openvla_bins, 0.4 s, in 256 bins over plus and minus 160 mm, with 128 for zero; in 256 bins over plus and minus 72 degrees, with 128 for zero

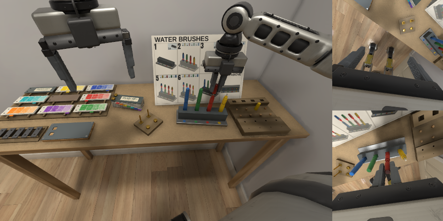R 174 -79 483, 0 71 71, 100 5 -4, 14. L -135 -70 292, 0 71 71, 91 -29 29, 110. Camera 449, 0 -71 -71

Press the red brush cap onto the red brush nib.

128 134 134 128 128 128 0 128 128 128 128 128 128 255
